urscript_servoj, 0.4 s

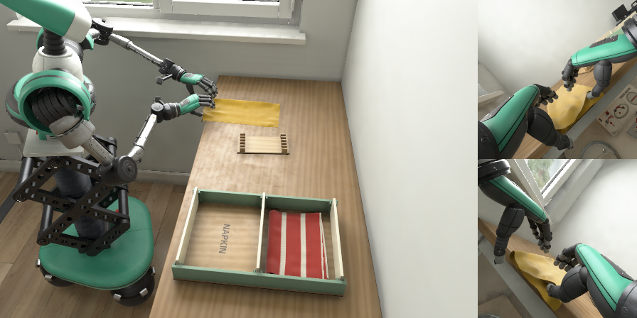R joints 33 10 -63 95 -53 -54 77, 553 102 33, 74 15 -66, 65 13 75, 40, tips 15 19 125, 21 74 126, 4 75 125, -12 75 121, -28 77 109. L joints 61 70 -78 105 20 4 49, 560 185 33, 44 -38 -81, -62 53 -58, 86, tips 15 4 124, 21 -98 125, 4 -97 125, -13 -98 121, -27 -96 106. Torso joints 213. Base. Camera 341 -1290 975, 19 73 -66, 97 -24 0
servoj([0.5835, 0.1677, -1.0979, 1.6613, -0.9237, -0.9377, 1.3500]) # right
rq_move(148) # right
set_thumb([0.015, 0.019, 0.125]) # right
set_index([0.021, 0.074, 0.126]) # right
set_middle([0.004, 0.075, 0.125]) # right
set_ring([-0.012, 0.075, 0.121]) # right
set_little([-0.028, 0.077, 0.109]) # right
servoj([1.0628, 1.2234, -1.3689, 1.8317, 0.3563, 0.0744, 0.8570]) # left
rq_move(26) # left
set_thumb([0.015, 0.004, 0.124]) # left
set_index([0.021, -0.098, 0.125]) # left
set_middle([0.004, -0.097, 0.125]) # left
set_ring([-0.013, -0.098, 0.121]) # left
set_little([-0.027, -0.096, 0.106]) # left
set_torso([0.213])
set_base([0.000, 0.000, 0.0000])

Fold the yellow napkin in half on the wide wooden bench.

servoj([0.5929, 0.1957, -1.0751, 1.6777, -0.8936, -0.9177, 1.3371]) # right
rq_move(147) # right
set_thumb([0.015, 0.019, 0.124]) # right
set_little([-0.028, 0.078, 0.109]) # right
set_thumb([0.015, 0.004, 0.125]) # left
set_index([0.021, -0.097, 0.125]) # left
set_ring([-0.013, -0.097, 0.121]) # left
set_little([-0.028, -0.098, 0.106]) # left
set_base([0.000, 0.000, -0.0004])
